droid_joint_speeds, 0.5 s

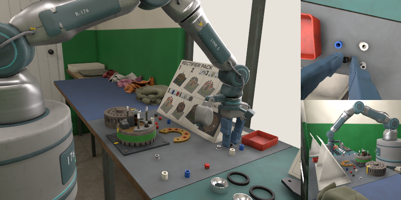R joints -10 62 75 0 42 -97, 685 113 18, 1 0 -100, -96 -29 -1, 19. Torso joints 255. Camera 328 -632 399, 10 96 -27, 99 -11 0

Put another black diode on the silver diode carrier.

[0.00, -0.01, 0.02, 0.01, -0.01, -0.01, 0.83, 0.000]
